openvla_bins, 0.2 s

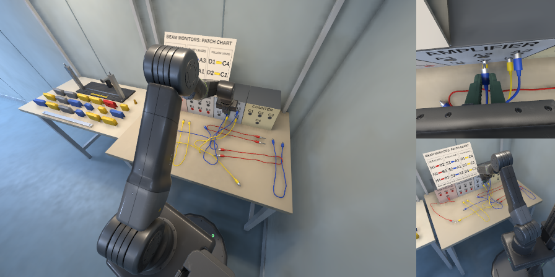R 115 -158 877, 13 29 95, 95 25 -21, 12. Base. Head -57 50. Camera 1531, 0 -64 -77

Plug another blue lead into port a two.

128 127 129 128 128 128 0 128 128 128 128 128
